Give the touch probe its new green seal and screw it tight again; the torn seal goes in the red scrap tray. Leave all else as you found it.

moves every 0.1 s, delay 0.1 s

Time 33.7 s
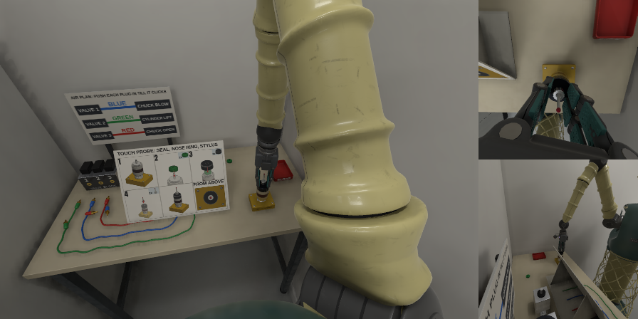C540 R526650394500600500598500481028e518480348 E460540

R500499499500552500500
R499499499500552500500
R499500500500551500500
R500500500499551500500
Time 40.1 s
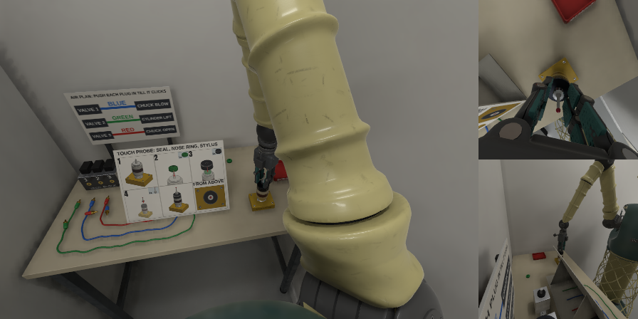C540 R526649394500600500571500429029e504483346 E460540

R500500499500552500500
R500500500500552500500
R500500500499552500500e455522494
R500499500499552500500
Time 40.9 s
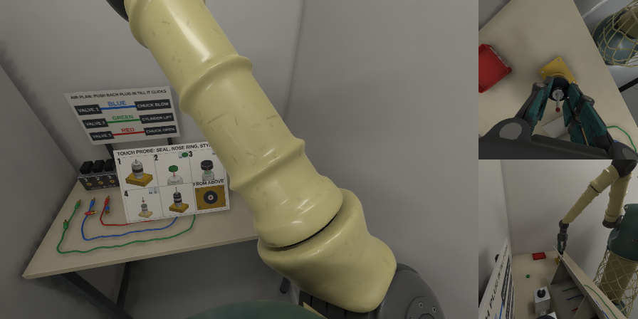C540 R526649394500600500429500430029e469499340 E460540

R500500500500552500500e475521495
R500500500500553500500
R500500499500549500471e480519496
R500500499500532500500
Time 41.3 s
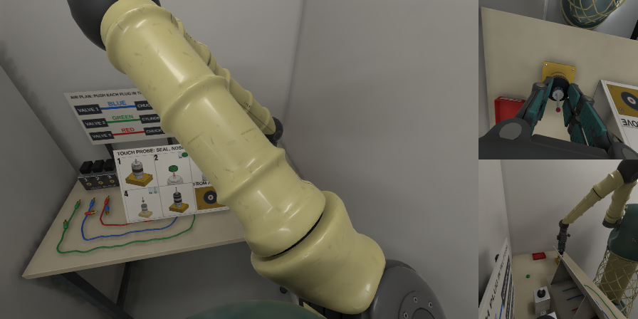C540 R526649394500600500400500501029e459508338 E460540

R500500499500513500500
hold
R499500500500496500500
R499500500500478500500
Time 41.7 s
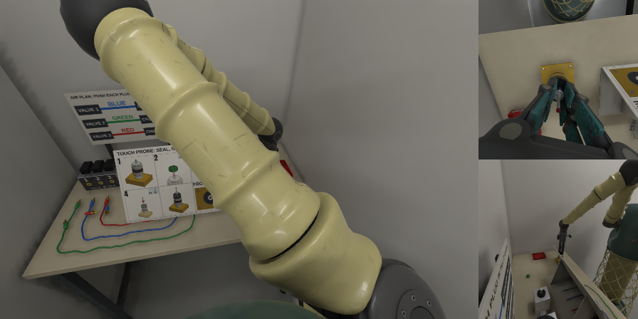C540 R526649393500600500402500520015e455511337 E460540

R499499500500458500500e515486503
R499499500500449500500
R499499500500446500500e523480504
R499499500500446500500
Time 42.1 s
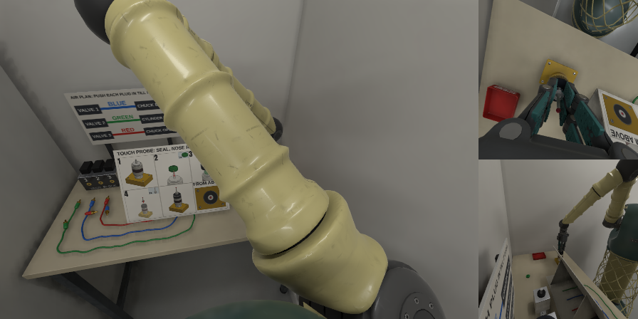C540 R526649394500600500408500461015e461506339 E460540

R499499500500447500500e528478505
R499499500500447501500e531478506
R499499500500446501500
R499499500501446501500
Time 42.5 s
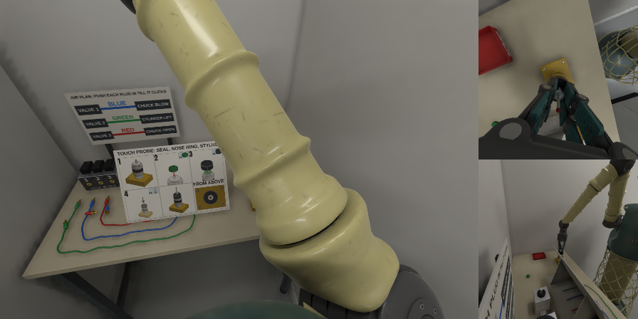C540 R526649394501600500464500407015e473497341 E460540

R499499500501447501500
R499499500500448501500e541480506
R499499500500447501500
R499499500500447501500
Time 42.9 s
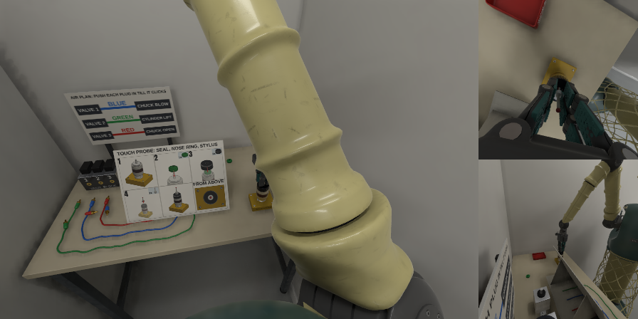C540 R526649394501600500542500409015e489488343 E460540

R499499499500447501500
R499499499500447501500
R499499499500447501500
R499499499500448501500
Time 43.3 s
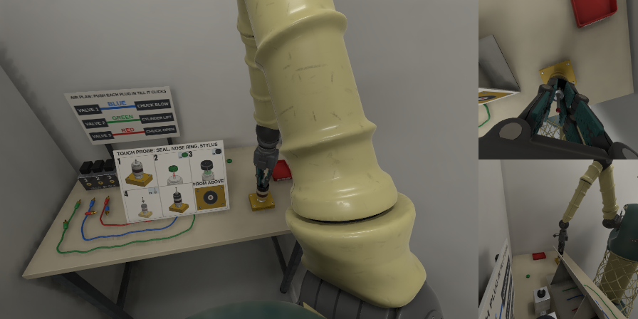C540 R526649394501600500595499468015e507482346 E460540

R500499500500448501500
R500499500500447501500
R500499500500447501500e529497503
R500499500500448501500
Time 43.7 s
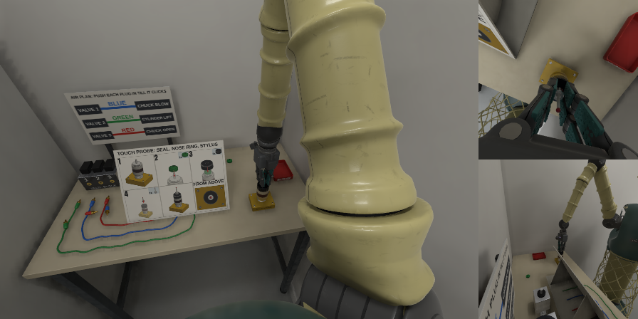C540 R527649394500600500589500545015e522480348 E460540

R499499500500448500500
R500498500500448501500
R500498500500447501500
R500497499500447501500
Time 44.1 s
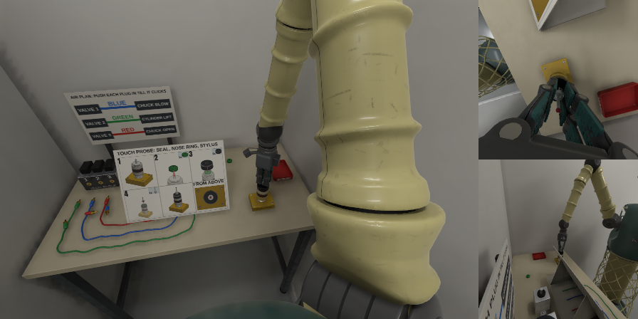C540 R527649394500600500530500595015e534479349 E460540

R500498499501451500500
R500498500501470500500
R499498500500490500500
hold
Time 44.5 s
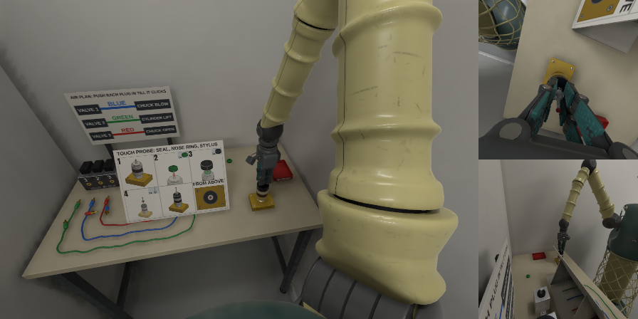C540 R526648394500600500474500596015e545479350 E460540

hold
hold
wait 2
R500493499500501500500
R499486501500503500500
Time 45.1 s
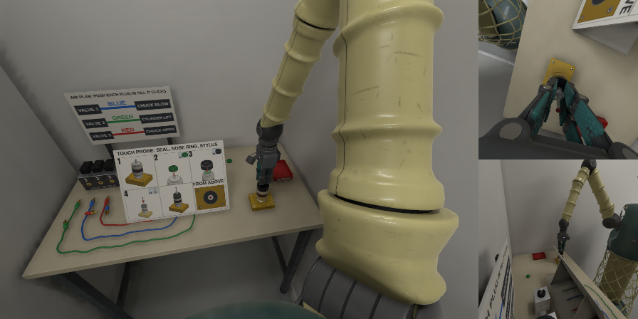C540 R526648394500600500474500596015e546479350 E460540

R496482509500512500500
R492483519500523500500
R486489533500535500500
R481496546499544500500
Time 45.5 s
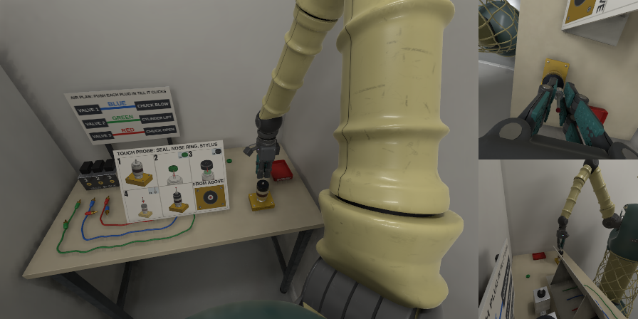C540 R525641398500600500492500600015e544476346 E460540

R479500553499547500500
R479502553500547500500
R480505550501547500500
R481512546501547500500
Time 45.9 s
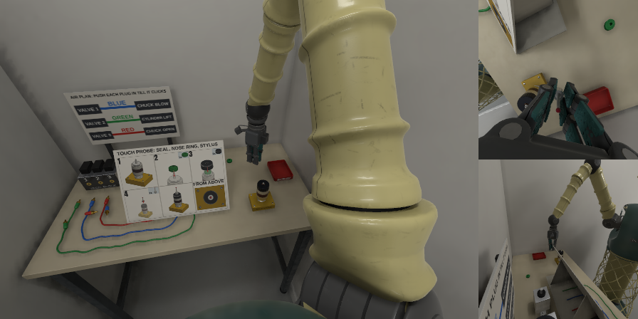C540 R517641419500600499557501582015e527483352 E460540

R486528534501547500500e452536522
R492544521500547500500
R497553510501545500500
R500555502501541500500
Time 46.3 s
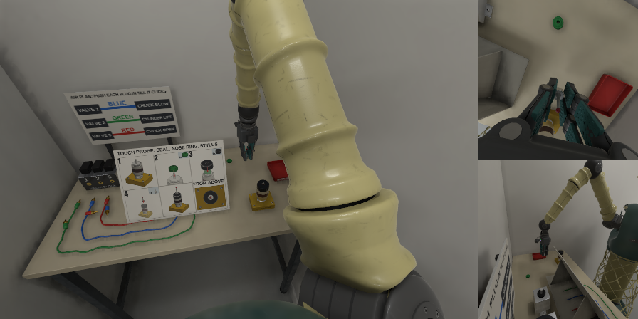C540 R510652435500600499597500524015e506498362 E460540

R502551498501530500500
R501543498500517500500
R501531499500508500500
R501521498
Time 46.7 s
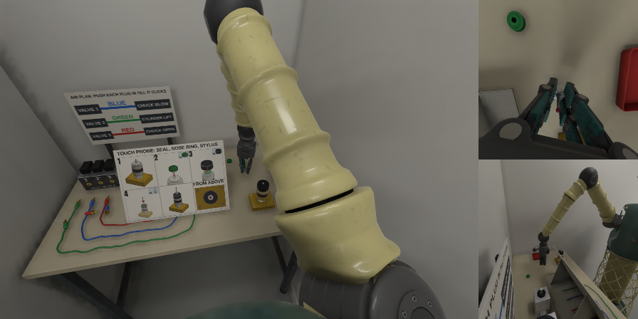C540 R510674436500600499598500479015e498515371 E460540

R501512498
R500507498
R500503499
R500501500500500499519
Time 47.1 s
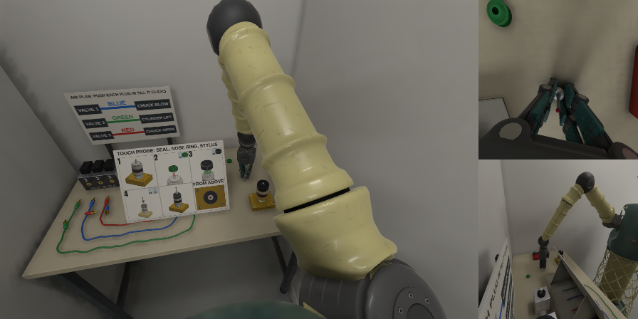C540 R510681436500600500597500476015e499520374 E460540

R500500500
hold
hold
hold
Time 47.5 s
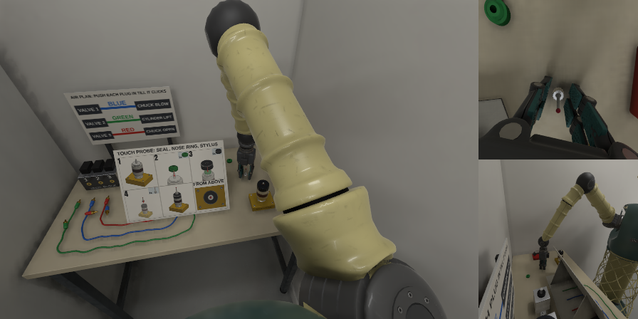C540 R510681436500600500597499476034e498520374 E460540

hold
hold
hold
R500491499
R500481499
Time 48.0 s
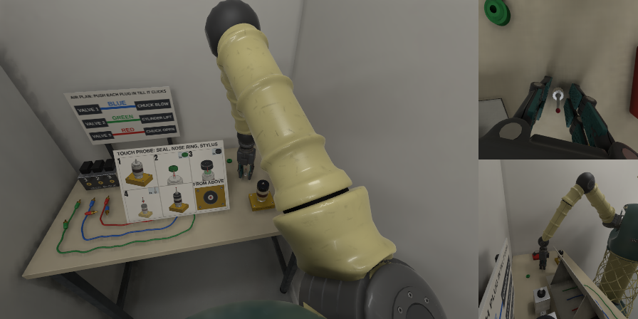C540 R510681436500600500597500476034e498520374 E460540

R500471499500502500500
R499465499500505500531e494478484
R499462500500514500500e486478480
R500462500500525500500e479482477
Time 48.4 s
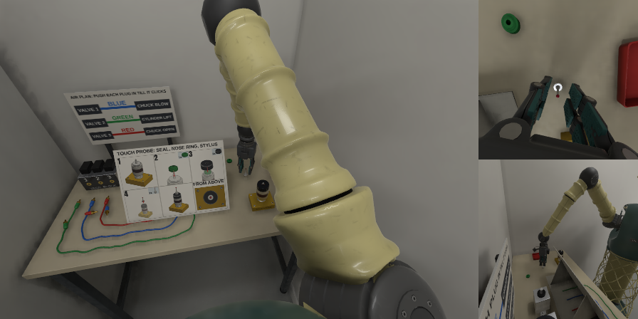C540 R510670436500600500596500473037e497512369 E460540

R500462499500536500500e472486475
R500462498499544500500e466490474
R502464493499548500500e464493473
R505467487499550500500e465495472
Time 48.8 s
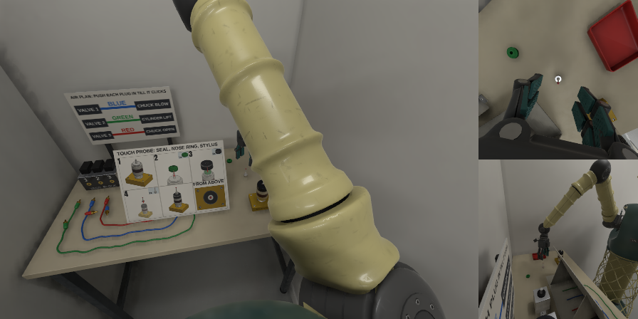C540 R510654435500600500571500430065e486505359 E460540

R508475478499551500500
R511484470499551500500
R513493466499550500500
R514498465499549499500e473506481
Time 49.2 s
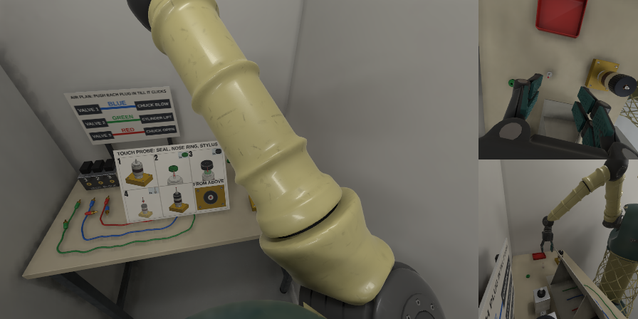C540 R514642426499600500501500400065e472503347 E460540

R514501464499550499500e472510483
R513501464499551500500e475510484
R514500464499550500500e478509485
R514500464499550500500e480509486
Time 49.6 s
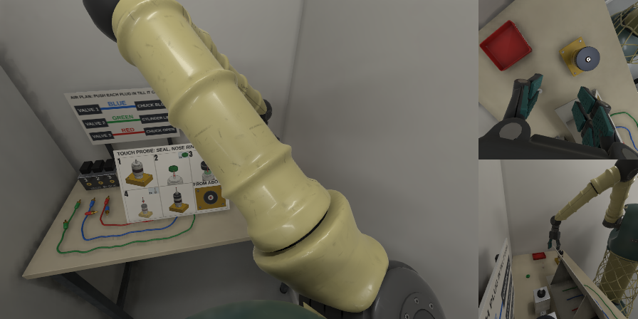C540 R520642411500600500432500427065e462506340 E460540

R513503466499548500500e495496491
R511508469499545500500e501495496
R509517479499537500500e497507504
R505526489499527499500e494517512
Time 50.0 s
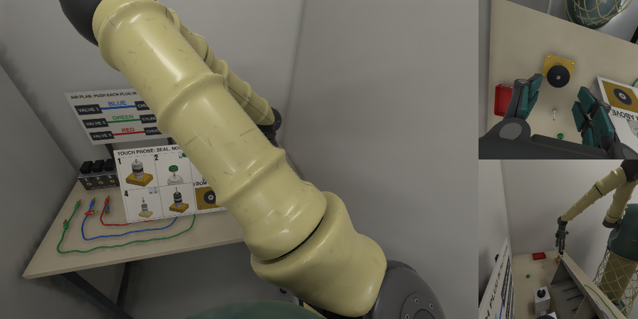C540 R525643396499600500400499490065e458506336 E460540

R501525497499515499500e497516513
R499520499500506500500e499512511
R500513499
R501508499500500500460
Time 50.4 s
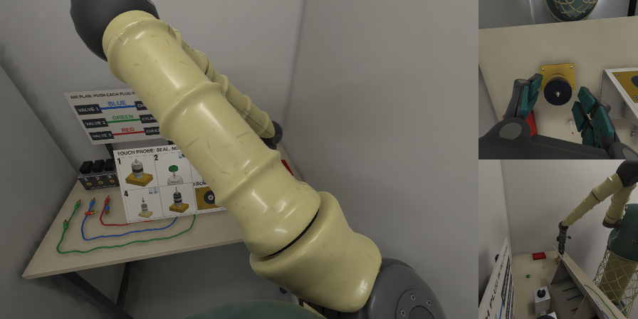C540 R526654393500600500402500517065e457513340 E460540

R500504500500499500460
R499502500500499500460
R500501499500500500490
R500501499500500500490
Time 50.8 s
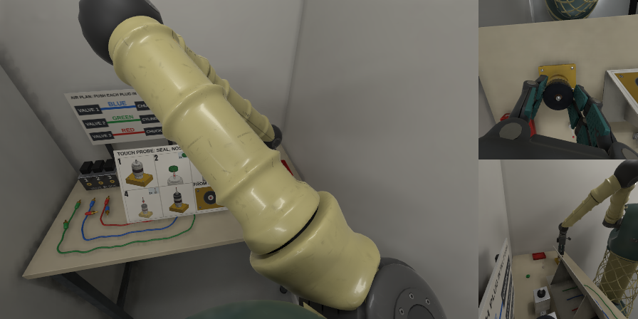C540 R527656393500600500401500517048e457514342 E460540

R500501499500500500490
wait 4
R500501499500478500500
R500501499500456500500e513488503
R500501499500448500500
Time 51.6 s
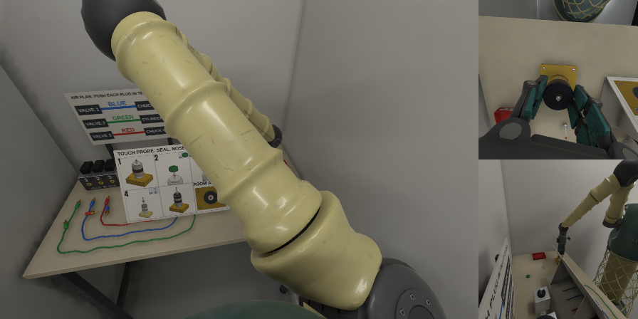C540 R527656394500600500400500495048e459513343 E460540

R500501499501447500500e519484504
R500501499501447500500
R500501499500447500500
R500500499500447500500
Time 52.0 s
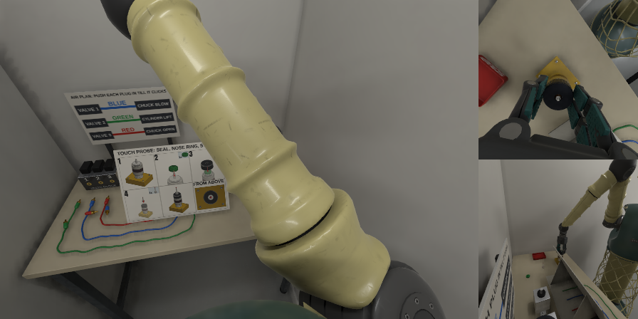C540 R527656394500600500433500426048e467505344 E460540

R500500499500447500500e528481506
R500500499501448500500
R500500499501448500500
R500500499501448500500
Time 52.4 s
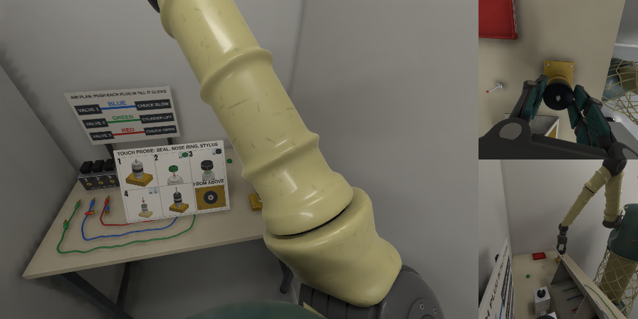C540 R527656394500600500506500400048e479497347 E460540

R500500499501447500500
R500500499500447501500e544483508
R500500499500447501500
R500500499500448501500
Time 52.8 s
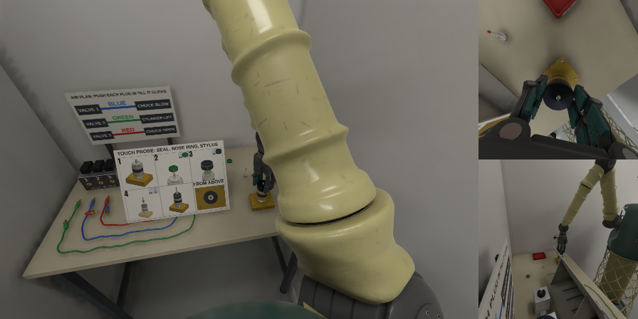C540 R527656394501600500575499434048e496490350 E460540

R500500499500447501500
R500500499500448501500
R500500499500448501500e535494506
R500500499500447501500
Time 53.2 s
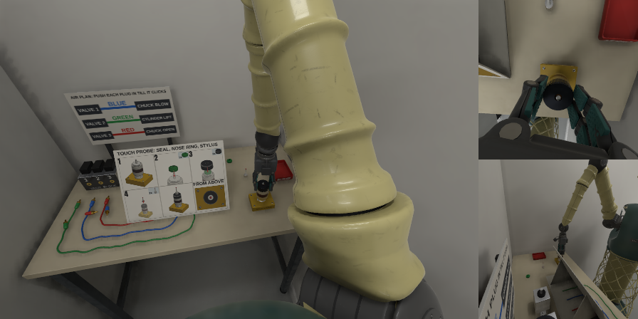C540 R526656394501600500600499508048e511486352 E460540

R500500499500448501500
R500500499500449501500
R500500499500448501500
R500500499499447501500
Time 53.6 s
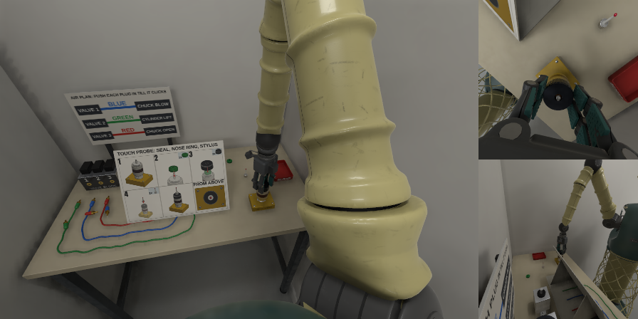C540 R526656394501600500564499577048e523484354 E460540

R500500499499448501500
R500500500499448501500e527501503
R500500500499452501500
R500500500499470501500
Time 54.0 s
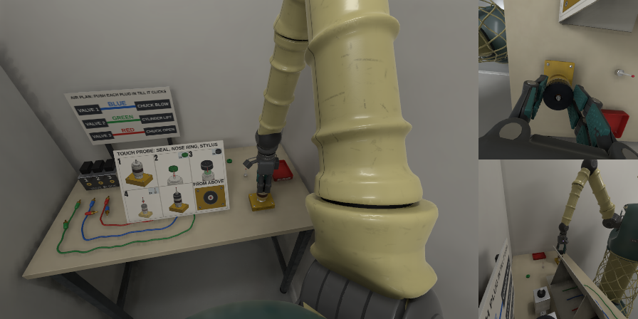C540 R526656394501600501491499600048e534484355 E460540

hold
hold
R500500500499501500514
R500500500499506500500
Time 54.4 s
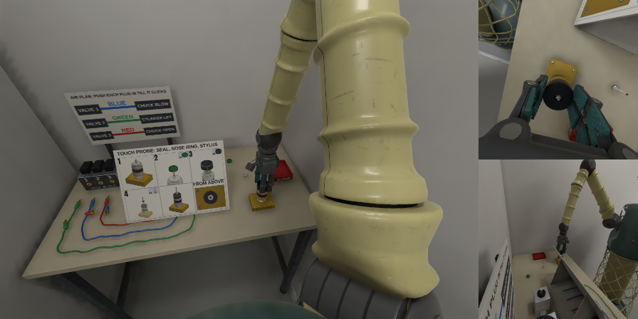C540 R527656394500600500474500597048e538484355 E460540

R500500499499524500500
R500501499500542500500
R499500499500550500500
R499499499499552500500
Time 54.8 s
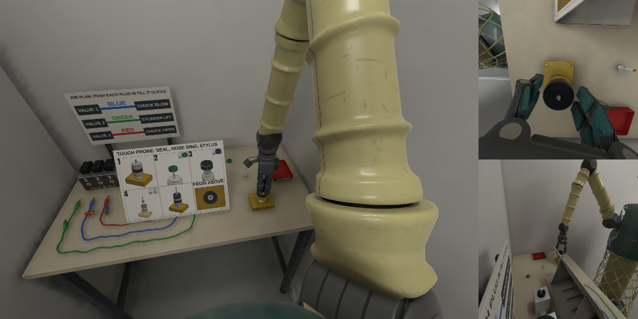C540 R527656394500600500517500598062e534484355 E460540

R500499499499552500500
R500500500500551500500
R499500500500551500500
R499500500500551500500e469503496
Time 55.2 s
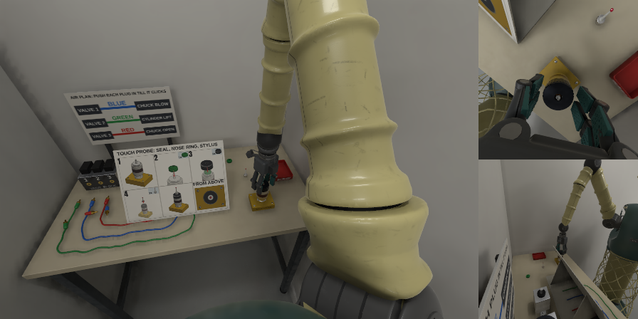C540 R526656394500600500582500557062e525484354 E460540

R500500499499552500500
R499499499499551500500
R499500500500550500500
R500500500500551499500
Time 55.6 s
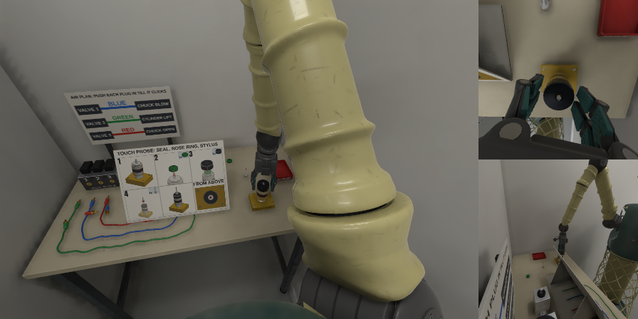C540 R526656394500600500598500482062e511486352 E460540

R500500499500551500500
R500499500500551500500
R500500500499551500500
R500500500500551500500e456519493
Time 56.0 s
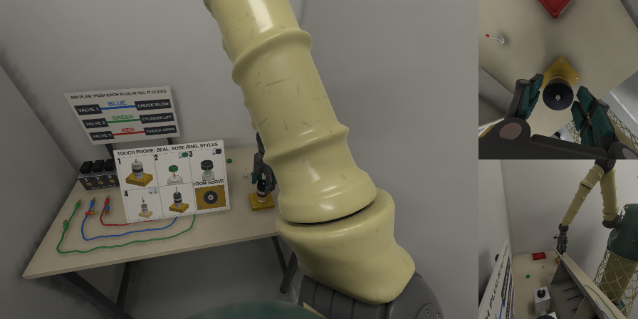C540 R527656394500600500557500418062e496490350 E460540

R499500499500551500500
R500500499500552500500
R501500500500552500500e465521494
R500500500500551500500
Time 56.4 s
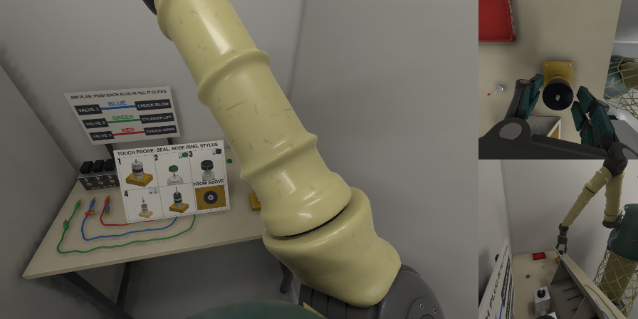C540 R527656393500600500482500402062e478498347 E460540

R499500500500552500500e472521494
R500500499500551500500
R500499499500551500500e477518494
R500500499500552501500
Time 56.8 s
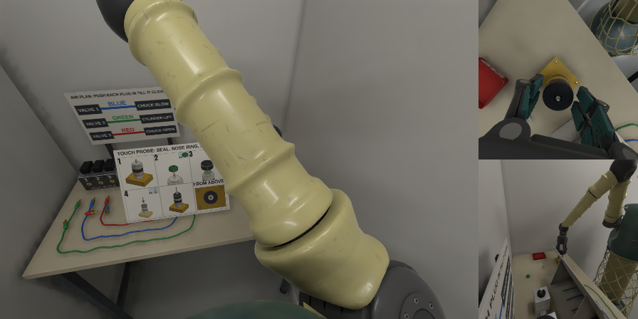C540 R527656393500600500418500443062e466506344 E460540

R500500500500551501500e482517496
R500500500499549500460
R500500500499531500460
R499500500500513500460
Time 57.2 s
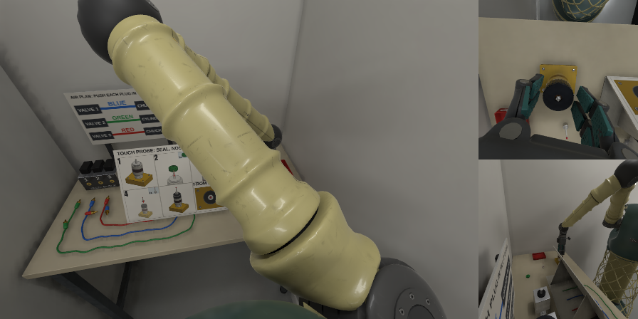C540 R526656393500600500401500512062e457514342 E460540

hold
R500500499500497500500
R500499499500478500460e504495501
R500499500500458500460
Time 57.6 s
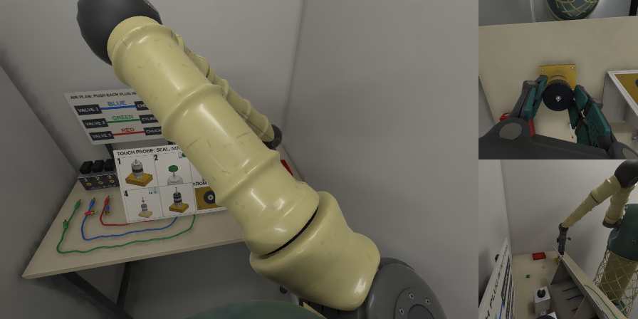C540 R526656393500600500401500511049e457514342 E460540

R500499500501449500490e516485504
R500499500501447500490
R499499500500448500490
R499499500500448500500e523482504
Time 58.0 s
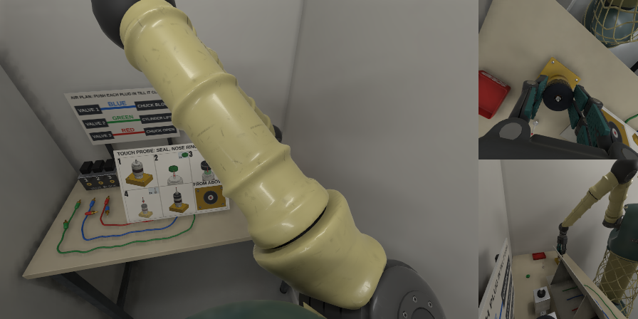C540 R527656394500600500420500440049e463509344 E460540

R499499500500447500500
R499499500501447500500e529480506
R499499499501448500500
R499499499501448500500
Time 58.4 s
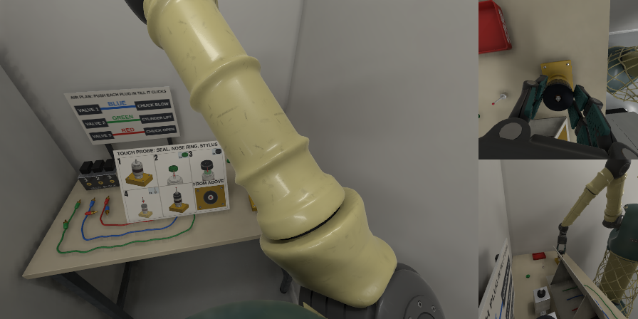C540 R527656394500600500487500401049e474501346 E460540

R499499499501448501500
R499499499500448501500e543480507
R499499499500447501500
R499499499500447501500
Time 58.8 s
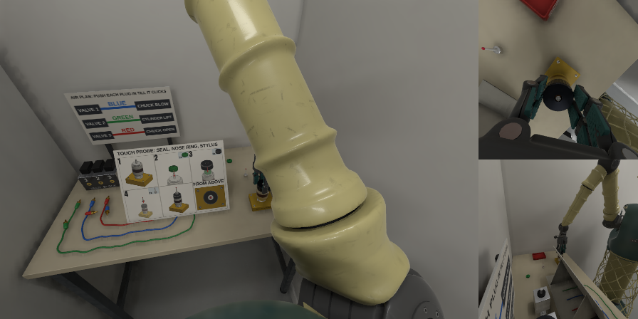C540 R526656394501600500561499421049e489492349 E460540

R499499499500447501500e543486507
R500499499500447501500
R500499499500448501500
R500499499500448501500
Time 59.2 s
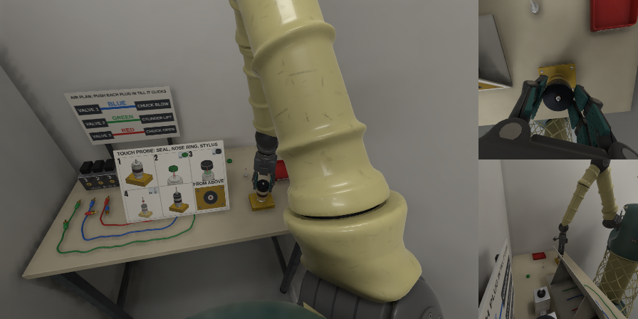C540 R527656394501600500599499488049e506487351 E460540

R500499499500448501500
R500499499500448501500
R500499499500448501500e529497504
R500499499499448501500
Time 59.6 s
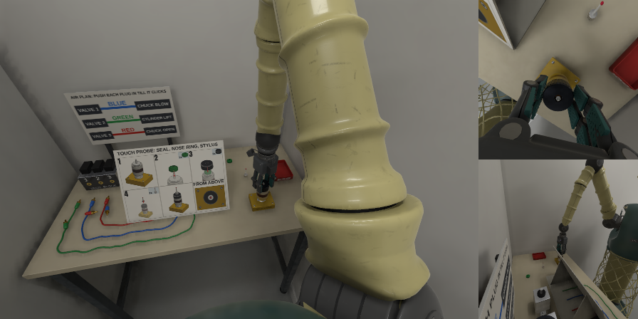C540 R526656394501600501578499563049e520484353 E460540

R500499499499448501500
R500499499500448501500
R501499499500448501500
R501499499499452501500
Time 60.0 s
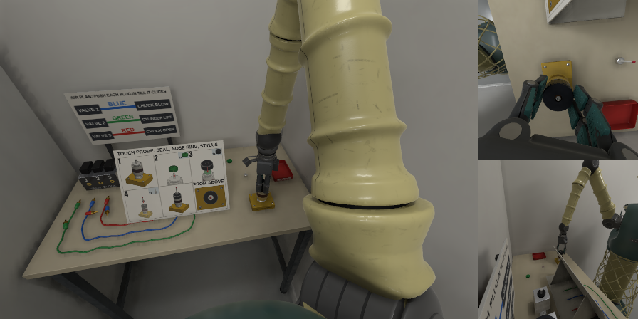C540 R526656394501600501510499599049e530484354 E460540

R501499500499470500500
hold
R500499500
hold
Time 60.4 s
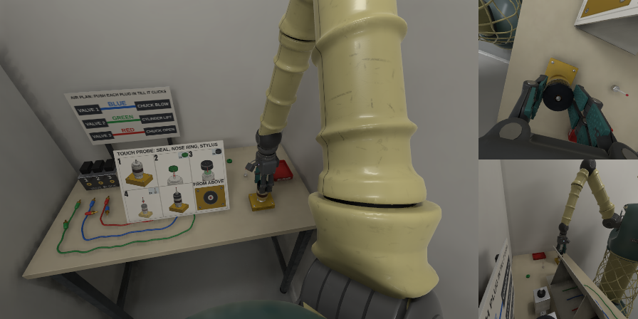C540 R526656394500600500473500596049e538484355 E460540

hold
hold
R501499500500502500514
R501499500499506500513
R500499500499524500500
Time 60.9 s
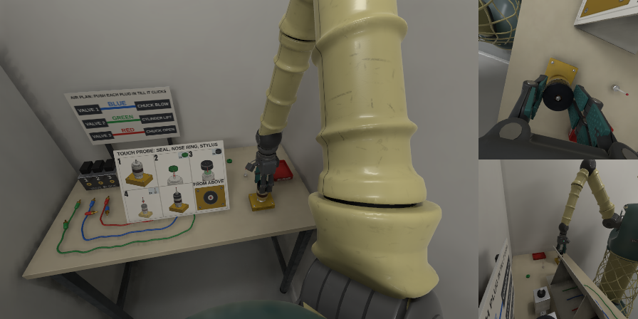C540 R527656394500600500475500597055e538484355 E460540

R500500499500543500500
R499500499500551500500
R498499499500552500500e473500496
R500499499499551500500
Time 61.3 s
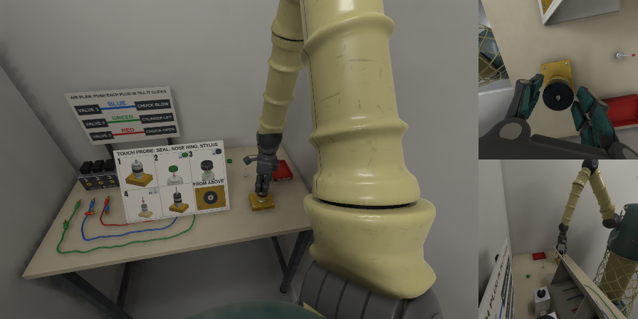C540 R527656394500600500537500593062e532484354 E460540

R500500500499552500500
R499500500500552500500
R500500499500551500500
R500499499500551500500
